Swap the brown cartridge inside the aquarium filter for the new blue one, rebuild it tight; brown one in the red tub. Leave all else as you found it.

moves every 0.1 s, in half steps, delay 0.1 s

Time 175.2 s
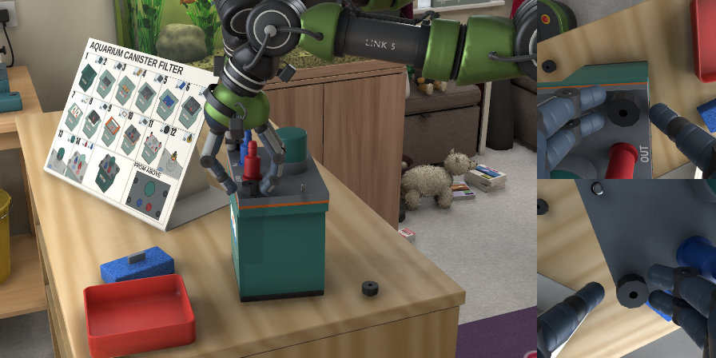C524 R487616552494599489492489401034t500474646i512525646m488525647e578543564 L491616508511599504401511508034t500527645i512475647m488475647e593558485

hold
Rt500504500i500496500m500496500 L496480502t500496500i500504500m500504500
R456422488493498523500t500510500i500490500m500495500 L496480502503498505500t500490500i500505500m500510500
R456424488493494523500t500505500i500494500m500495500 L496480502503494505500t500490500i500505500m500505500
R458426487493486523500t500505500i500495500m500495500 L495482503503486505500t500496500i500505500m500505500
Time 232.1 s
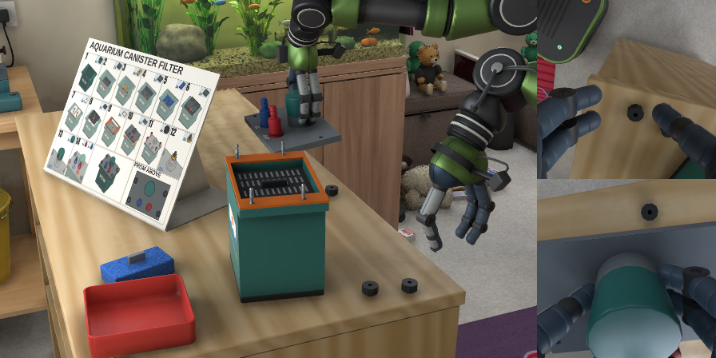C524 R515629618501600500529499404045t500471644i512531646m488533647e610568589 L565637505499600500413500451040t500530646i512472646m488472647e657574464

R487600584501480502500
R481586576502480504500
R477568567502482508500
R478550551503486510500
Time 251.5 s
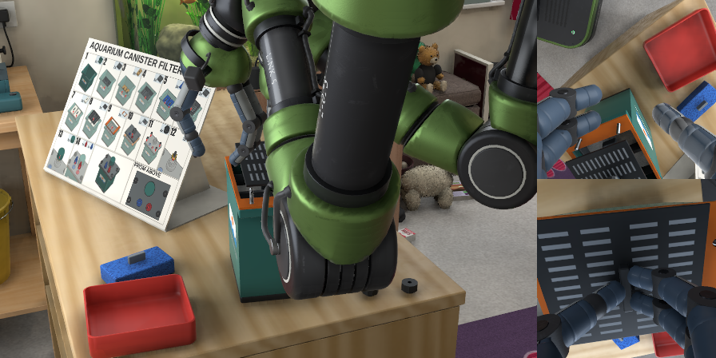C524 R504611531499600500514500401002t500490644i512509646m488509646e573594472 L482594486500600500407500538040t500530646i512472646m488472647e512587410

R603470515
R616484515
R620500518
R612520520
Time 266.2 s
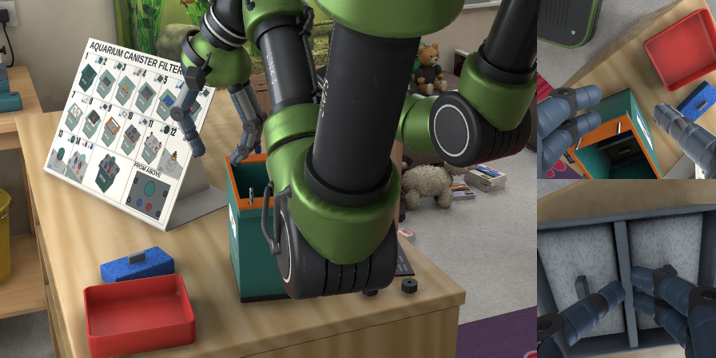C524 R527655583500600494506494400002t500491645i512510646m488510646e568590492 L482594486499600500407500538040t500530646i512472646m488472647e512587410

R501498497t500510496i500490496m500490496
Rt500501500i500499500m500499500
Rt500499500i500502500m500502500
Rt500498500i500503500m500503500
Rt500497499i500503499m500504499
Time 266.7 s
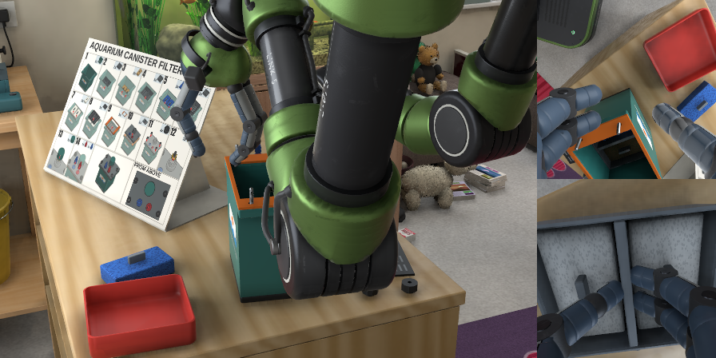C524 R527655583500600494506494400006t500489646i512512647m488512647e568590492 L482594486499600500407500538040t500530646i512472646m488472647e512587410

Rt500493500i500506500m500506500
Rt500493500i500505500m500505500
hold
hold
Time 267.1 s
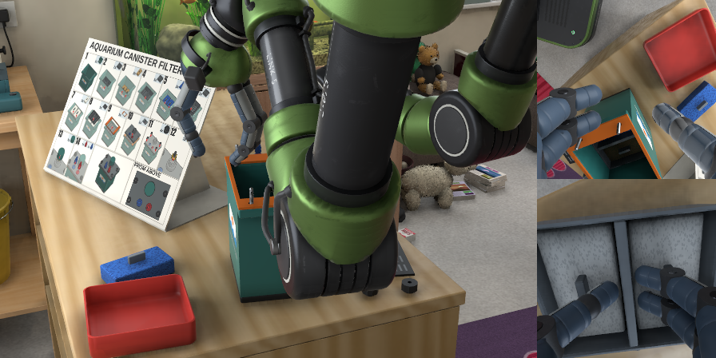C524 R527655583500600494506494400017t500483645i512517646m488517647e568590492 L482594486499600500407500538040t500530646i512472646m488472647e512587410

hold
R500484496
R500462496
R499438485500498500500
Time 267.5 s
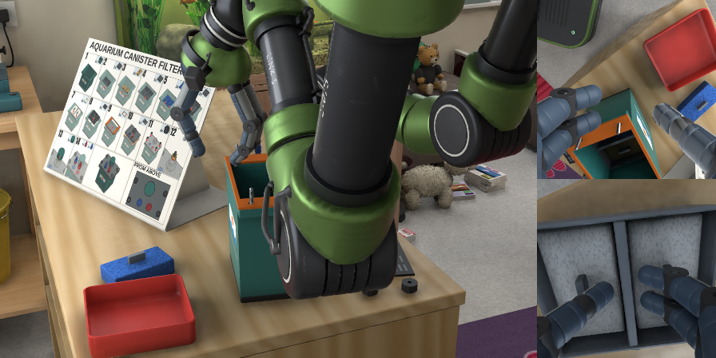C524 R527654583500600494506494400020t500481645i512518646m488518647e568590492 L482594486499600500407500538040t500530646i512472646m488472647e512587410

R499422465
R500412440500496500500
R500402418500494500500
R500396402500492500500
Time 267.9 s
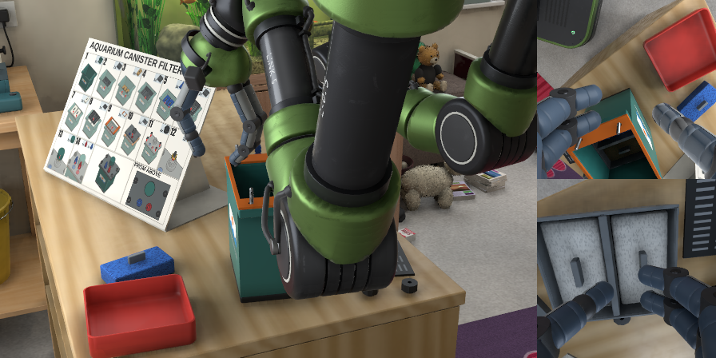C524 R526640576500600495508495400020t500481645i512518646m488518647e570591486 L482594486500600500407500538040t500530646i512472646m488472647e512587410

R501392395498492501500
R494392392
R487394391497494499500
R473402389
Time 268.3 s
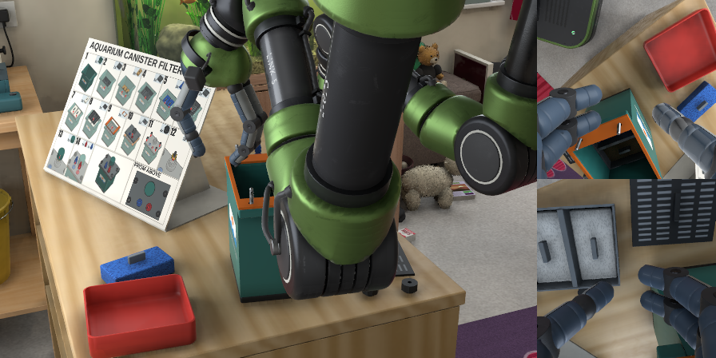C524 R526624560500600495512495401020t500481645i512518646m488518647e574593477 L482594486499600500407500538040t500530646i512472646m488472647e512587410

R454414387497496499500
R438432390
R426450398
R425468409
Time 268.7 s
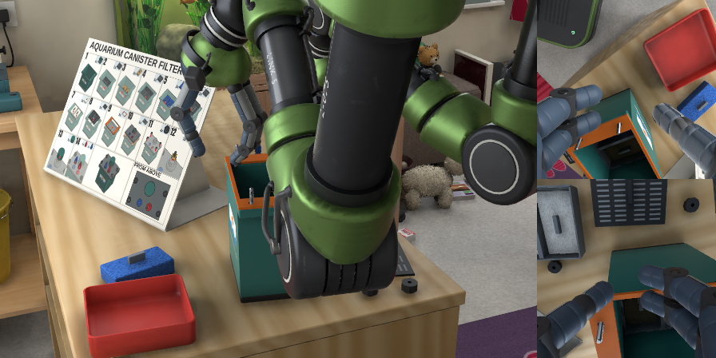C524 R517612543500600494513494401020t500481645i512518646m488518647e574594474 L482594486499600500407500538040t500530646i512472646m488472647e512587410

R430484423
R443498441
R459512457
R474516475
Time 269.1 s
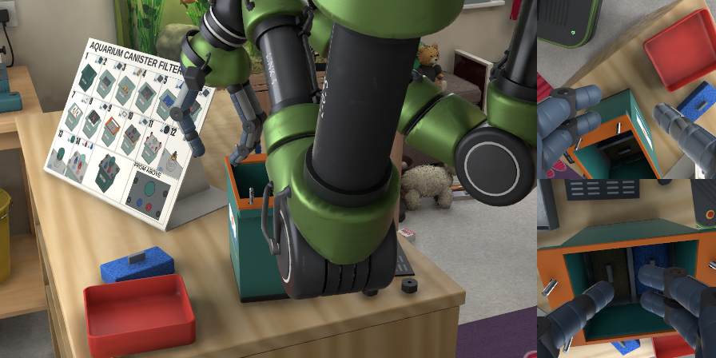C524 R507611533501600494513494401020t500481645i512518646m488518647e571594473 L482594486500600500407500538040t500530646i512472646m488472647e512587410

hold
R497506493
hold
hold
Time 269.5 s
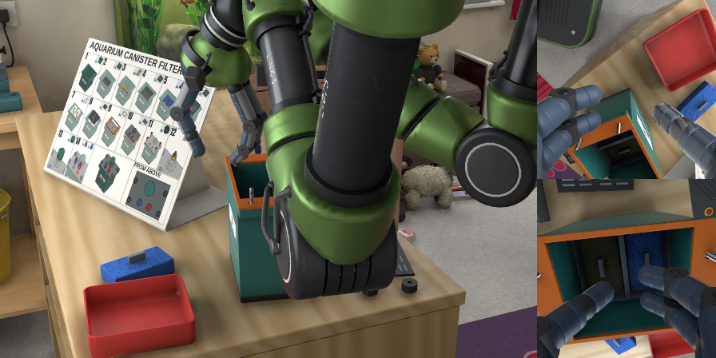C524 R506612531500600494513494401020t500481645i512518646m488518647e571594473 L482594486499600500407500538040t500530646i512472646m488472647e512587410

hold
R481512493t500501500m500499500
R467528491
R463554491502498499500
R472576493
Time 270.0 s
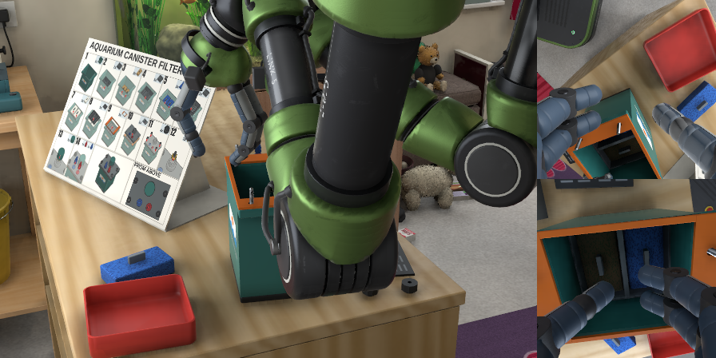C524 R503615531500600494513494401019t500482645i512518646m488518647e570593473 L482594486499600500407500538040t500530646i512472646m488472647e512587410

R484590494t500499500
R496596495
R500588496
R501576497
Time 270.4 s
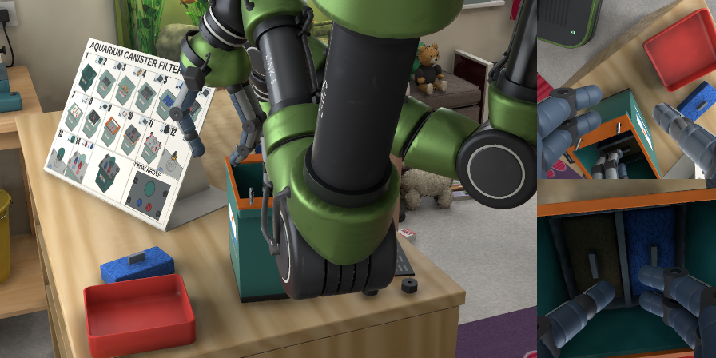C524 R500629530501600494514494401019t500481645i512518646m488517647e573594471 L482594486500600500407500538040t500530646i512472646m488472647e512587410

R501560497
R501546497
R501528497
R501514497
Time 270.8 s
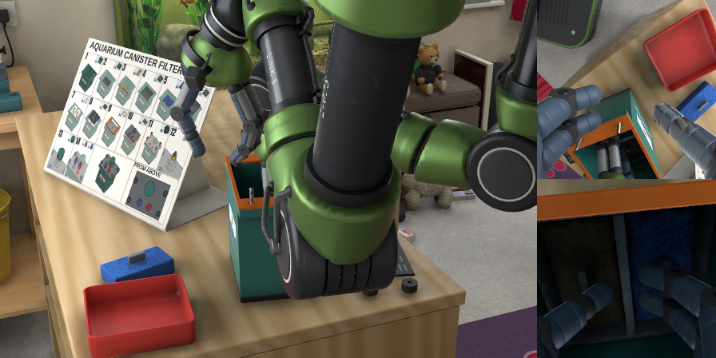C524 R500639530501600494514494401019t500481645i512518646m488517647e574594471 L482594486500600500407500538040t500530646i512472646m488472647e512587410

hold
hold
hold
Rt500504500i500496500m500496500
Rm500495500
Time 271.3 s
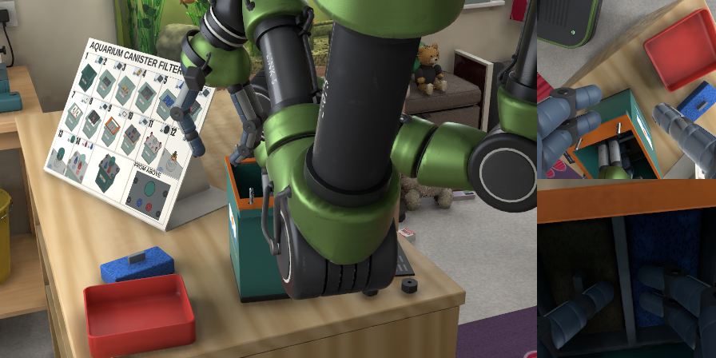C524 R500640530501600494514494401019t500481645i512518646m488517647e575594470 L482594486500600500407500538040t500530646i512472646m488472647e512587410

Rt500504500i500495500m500495500
Rt500505500i500495500m500495500
Ri500495500m500495500
Rt500505500i500495500m500495500
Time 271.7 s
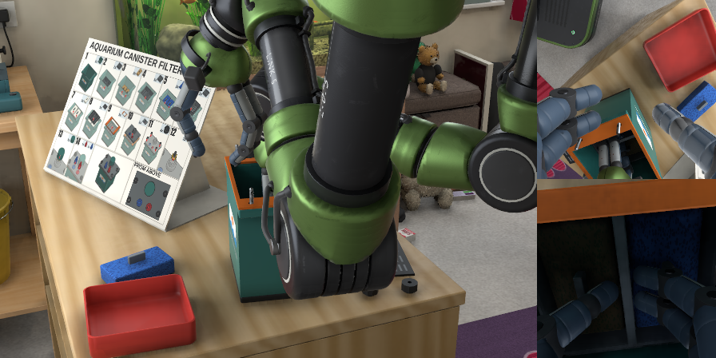C524 R500640530501600494514494401008t500486645i512512647m488512647e575594470 L482594486500600500407500538040t500530646i512472646m488472647e512587410

Rt500505500i500495500m500499500
Rt500501499i500499499m500498499
Rt500509496i500493497m500492497
Rt500517491i500487493m500485493
Rt500522488i500482492m500481491
Ri500483492
R501494497
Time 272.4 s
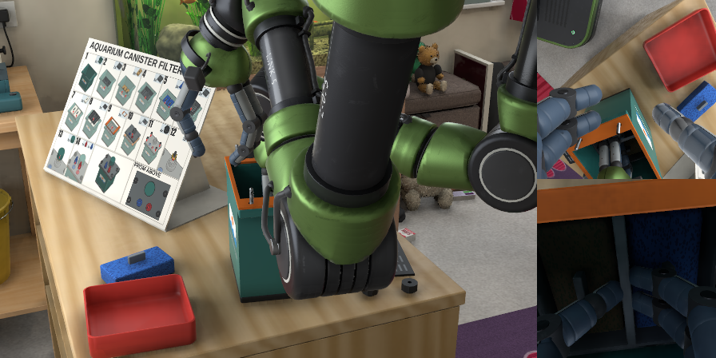C524 R500640530501600494514494401002t500490644i512509646m488509646e575594470 L482594486500600500407500538040t500530646i512472646m488472647e512587410

R501476497
R501456497
R501432497
R501420497
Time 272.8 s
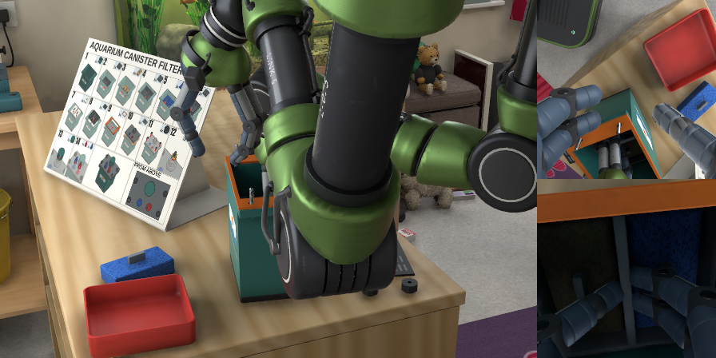C524 R500638530501600494514494401002t500490644i512509646m488509646e574594471 L482594486500600500407500538040t500530646i512472646m488472647e512587410

R502418499
R504428498
R506446495
R508464494
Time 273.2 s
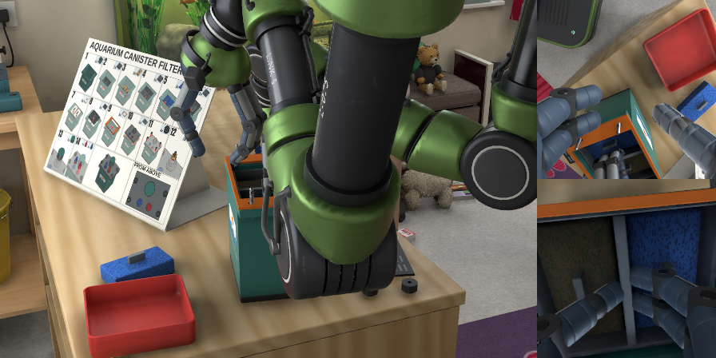C524 R500625530500600494514494401002t500490644i512509646m488509646e572594472 L482594486500600500407500538040t500530646i512472646m488472647e512587410

R508480494
hold
R500494500
R495496503
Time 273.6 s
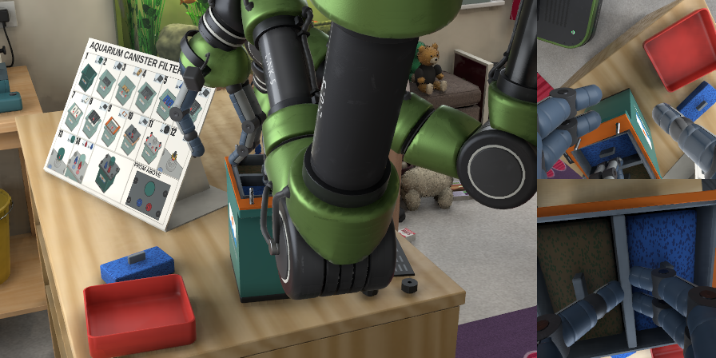C524 R500621530500600494514494401002t500490644i512509646m488509646e572594472 L482594486500600500407500537040t500530646i512472646m488472647e512587410

R494496505
R495496503500500500500
R499496498
R505494496
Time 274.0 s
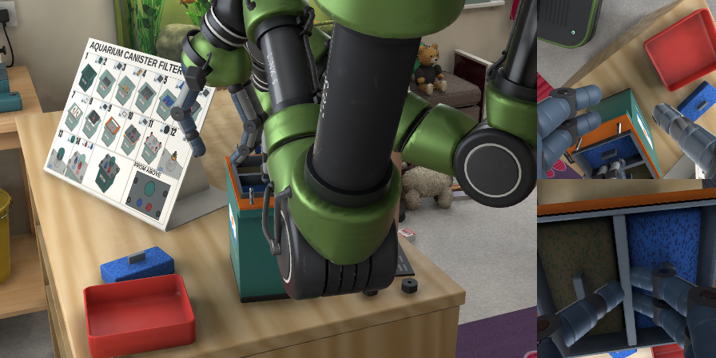C524 R500621531501600494514494401002t500490644i512509646m488509646e570593473 L482593486499600500407500538040t500530646i512472646m488472647e513587410

hold
hold
hold
hold
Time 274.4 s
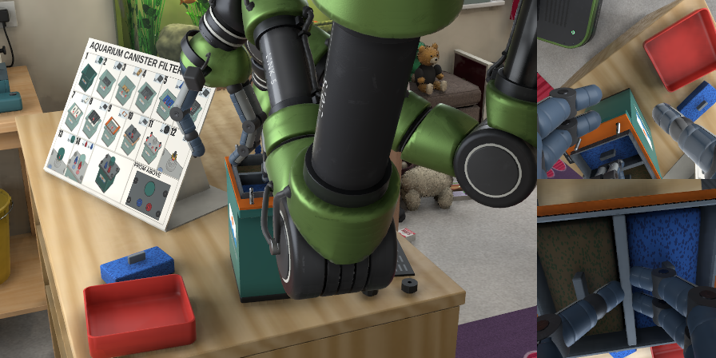C524 R500621531500600494514494401002t500490644i512509646m488509646e571594473 L482594486500600500407500538040t500530646i512472646m488472647e512587410

R503474496
R503450496
R501422497t500519490i500482491m500481491
R500410500
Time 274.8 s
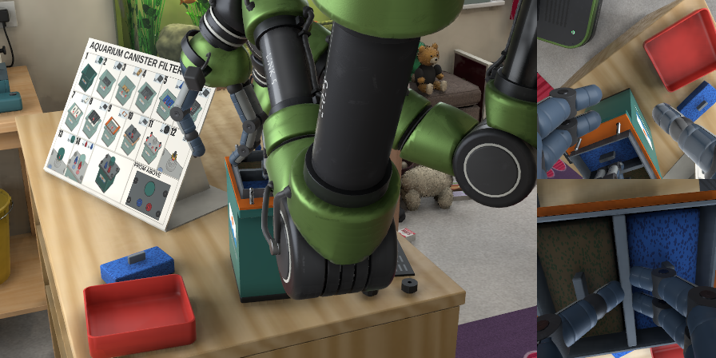C524 R500618530500600494514494401002t500490644i512509646m488509646e570593473 L482594486500600500407500538040t500530646i512472646m488472647e512587410

R503412507
R509424518
R515438540500502500500
R521448563500504500500
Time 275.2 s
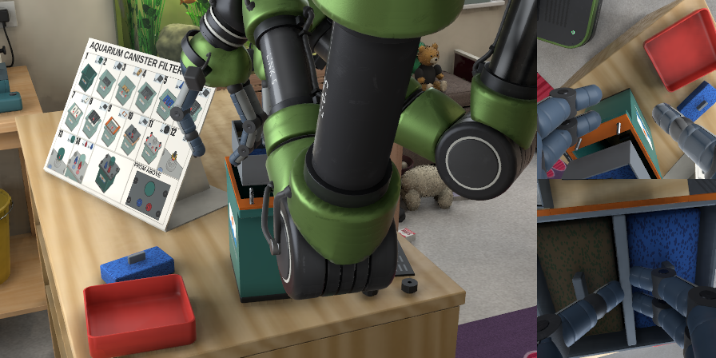C524 R501604532500600494514494401002t500490644i512509646m488509646e564592478 L482594486500600500407500538040t500530646i512472646m488472647e512587410

R527460589500506500500
R532470609500508500500
R536480625500508500500
R539488632502508499500
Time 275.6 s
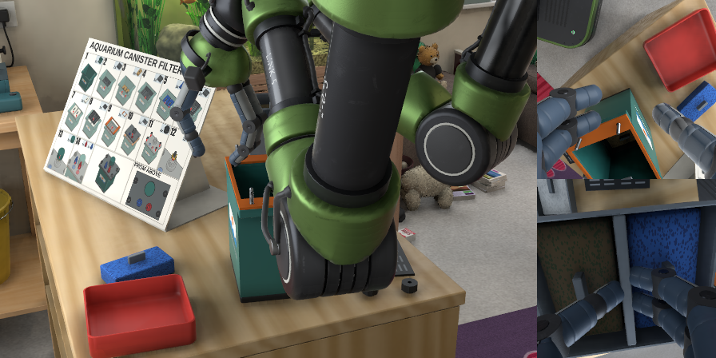C524 R505598546500600494511494401002t500490644i512509646m488509646e560590486 L482594486500600500407500538040t500530646i512472646m488472647e512587410

R540500634502508499500
R541514627502508499500
R541532613502508499500
R541550595
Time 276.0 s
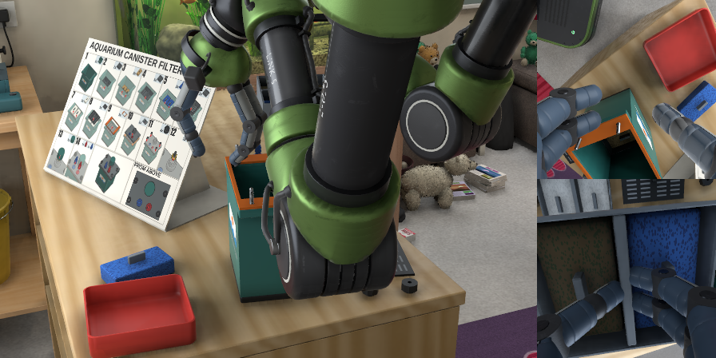C524 R511599568500600493506493400002t500490644i512509646m488509646e558586497 L482594486500600500407500538040t500530646i512472646m488472647e513587410

R546570573
R549588556
R550606538503498501500
R548618526
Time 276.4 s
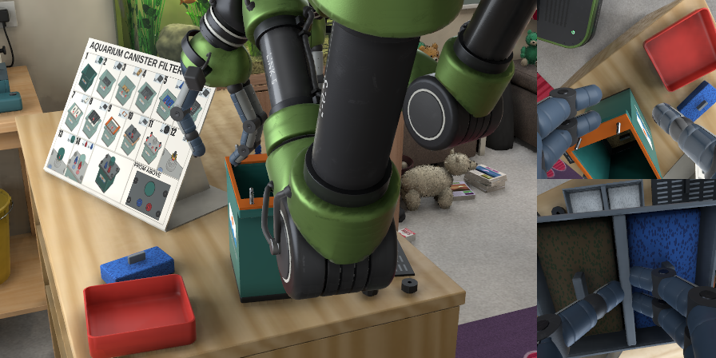C524 R518610580500600493505493400002t500490644i512509646m488509646e562587498 L482594486500600500407500538040t500530646i512472646m488472647e513587410

R541620511501496502500
R533614504
R523602498
R513586496503498501500
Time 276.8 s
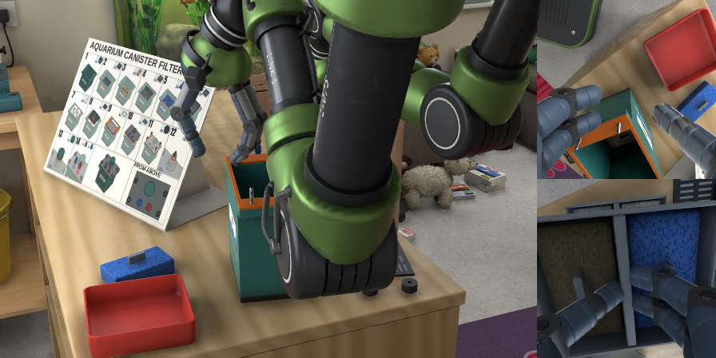C524 R525629583500600493506493400002t500490644i512509646m488509646e566589494 L482594486499600500407500538040t500530646i512472646m488472647e512587410

R506568495
R502550495
R502530495
hold
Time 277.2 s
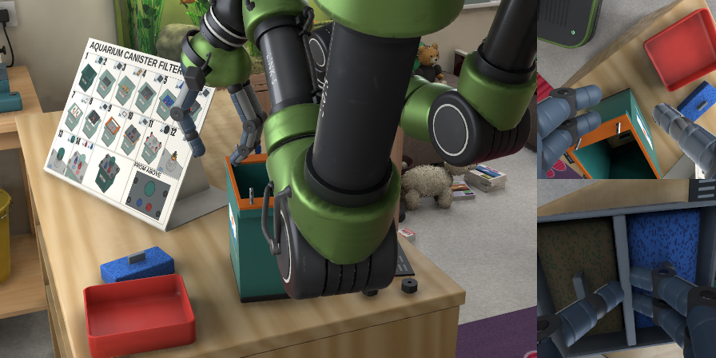C524 R526640583500600494507494400002t500490644i512509646m488509646e568590492 L482594486500600500407500538040t500530646i512472646m488472647e512587410

hold
hold
hold
R501502497
R501506497
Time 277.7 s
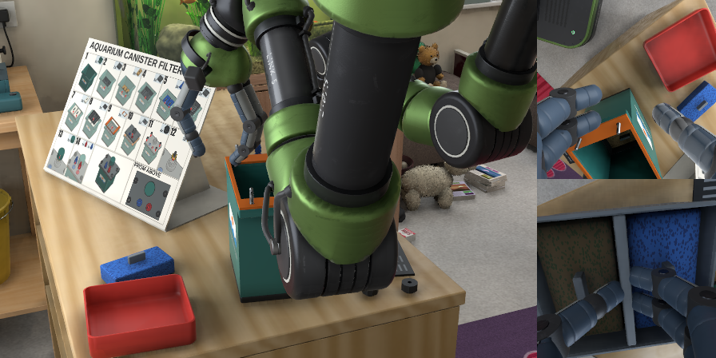C524 R526641583500600494507494400002t500490644i512509646m488509646e568590492 L482594486499600500407500538040t500530646i512472646m488472647e512587410

R501510497
R501508497
hold
R498500496
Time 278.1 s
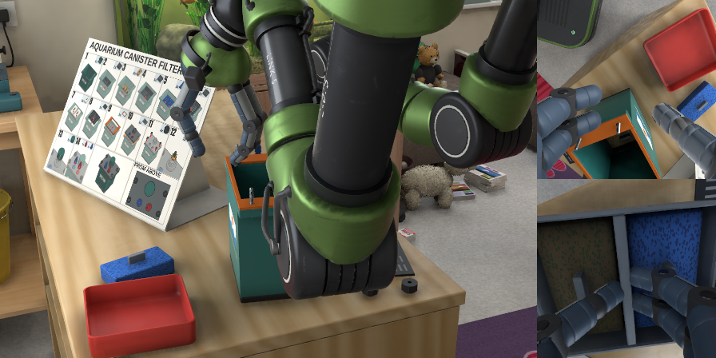C524 R526643583500600494507494400002t500490644i512509646m488509646e568590492 L482594486499600500407500538040t500530646i512472646m488472647e512587410

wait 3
R501500497t500514493i500486493m500486493
Rt500505498i500495498m500495498
Rt500499500i500501500m500501500
Rt500498500i500502500m500502500
Rt500497500i500503500m500503500
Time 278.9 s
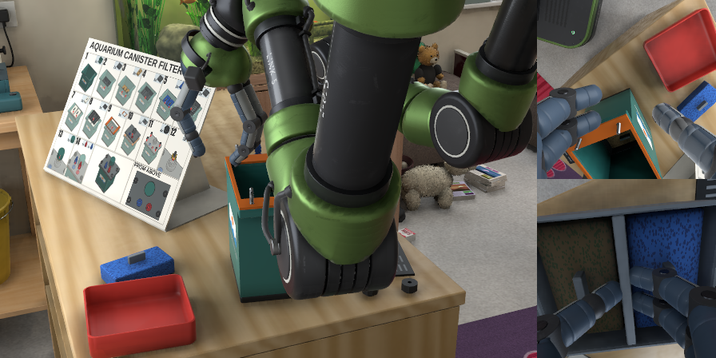C524 R526643583500600494507494400006t500488645i512511646m488511647e568590492 L482594486499600500407500538040t500530646i512472646m488472647e512587410

Rt500496500i500504500m500504500
Rt500493500i500506500m500507500
Rt500492501
Rt500492501i500504500
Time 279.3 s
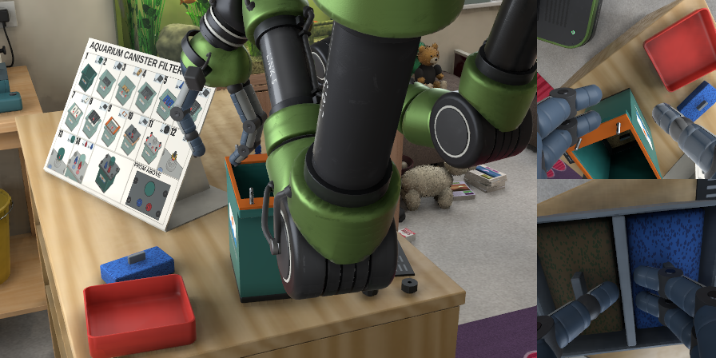C524 R526644583500600494507494400016t500483644i512516646m488516647e568590492 L482594486499600500407500538040t500530646i512472646m488472647e512587410

Rt500493501
R501494497
R502478499t500496501
R503460501
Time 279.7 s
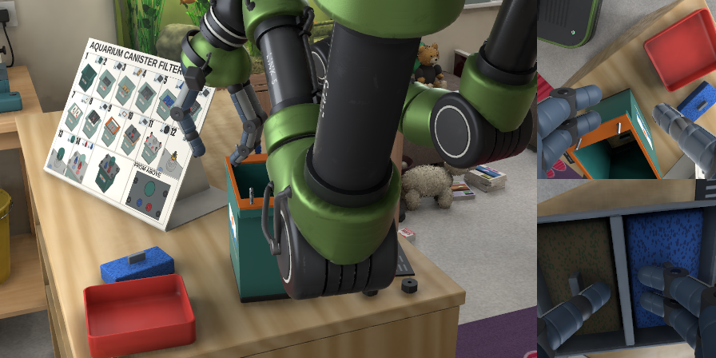C524 R526643583500600494507494400024t500477645i512518646m488518647e568590492 L482594486499600500407500538040t500530646i512472646m488472647e512587410

R510450515502500499500t500501501
R517450527504500500500t500504500
R524454542
R526462545507500501500
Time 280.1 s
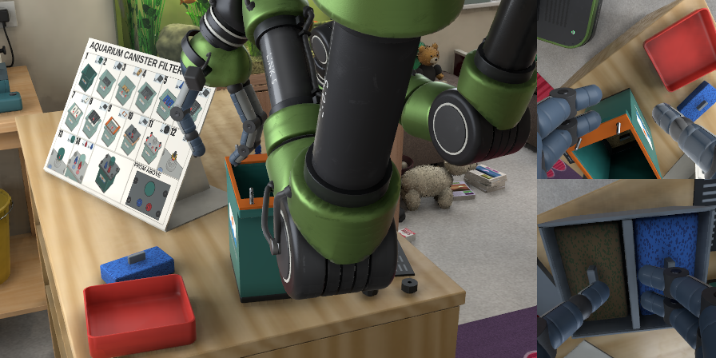C524 R528636587500600496507496400022t500479646i512518646m488518647e568589494 L482594486500600500407500538040t500530646i512472646m488472647e512587410

R521478539t500502500
R516498523
R508506512
R504504503
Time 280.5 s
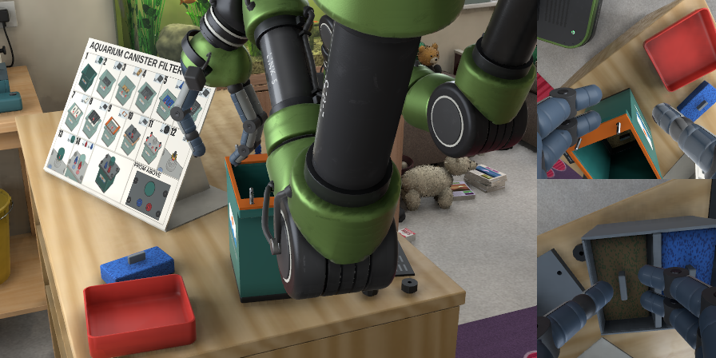C524 R531634592500600498507498400020t500481646i512518646m488518647e568588497 L482594486499600500407500538040t500530646i512472646m488472647e512587410

hold
hold
R488510497t500503500i500497500m500497500
R474524497t500506498i500497499m500496499
R468536498t500503500i500498501m500497500
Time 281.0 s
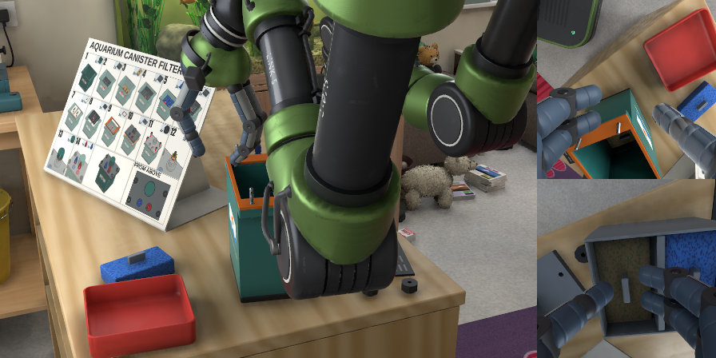C524 R531634592500600498507498400019t500481646i512518646m488518647e568588497 L482594486499600500407500538040t500530646i512472646m488472647e512587410

R470540497t500507498i500496499m500495499
R480536496t500512495i500491497m500491497
R491532495t500498500i500499500m500501500
R498520496i500502501m500503501
